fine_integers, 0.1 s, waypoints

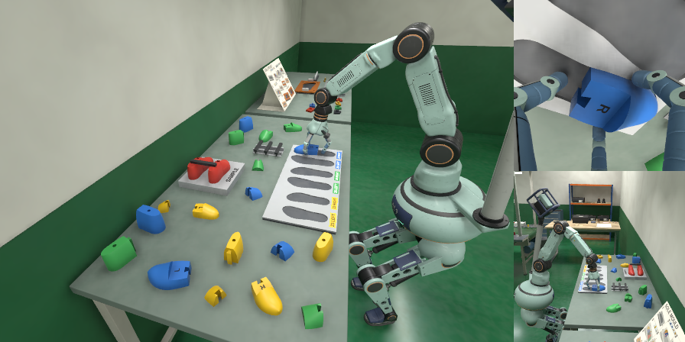R 359 -263 28, 11 -3 -99, 94 -33 11, 83, tips 0 -49 146, 44 24 146, -44 25 146. Base. Camera 655 814 598, -3 -84 -54, -100 4 -1
35897,-26291,2817,24859,17696,1052,8343,0,-4861,14634,4400,2439,14617,-4378,2461,14627,0,0,0

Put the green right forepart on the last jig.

35784,-26706,7011,24765,17615,1019,8282,0,-4901,14637,4324,2411,14618,-4301,2442,14628,0,0,0
